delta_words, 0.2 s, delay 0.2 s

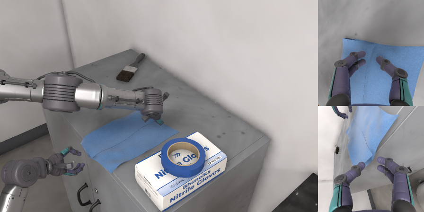R -212 632 562, 55 49 68, 17 73 -67, 18, tips 0 -15 96, 8 15 97, -8 14 96. L -12 627 733, 2 80 59, 71 40 -57, 16, tips 0 14 96, 8 -14 97, -8 -13 97. Camera 662, 1 62 78, 100 -1 0

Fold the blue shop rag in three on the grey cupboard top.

R left 3 up 1 near 12 tipnear 6 ccw 5 tipright 7m500501500 L left 6 up 20 near 13 tipnear 9 cw 3 tipright 5 open 1t500500500i500500500m500500500
